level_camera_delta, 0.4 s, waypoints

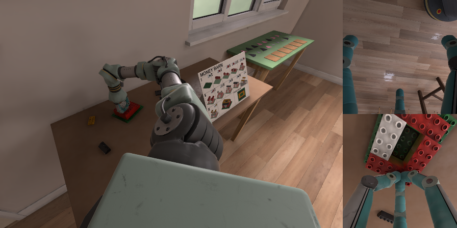R -284 582 577, -1 100 1, 87 2 -50, 0, tips 0 -6 145, 6 5 145, -7 5 146. L -157 321 -665, 0 100 0, 21 0 98, 142, tips 0 82 147, 71 -41 147, -71 -41 147. Base. Head -78 47. Camera 1404, 0 73 68, 100 0 0

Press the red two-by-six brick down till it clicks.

R500503499499499499500t500499503i497488499m502498499 L497498505499500500500 B501500500
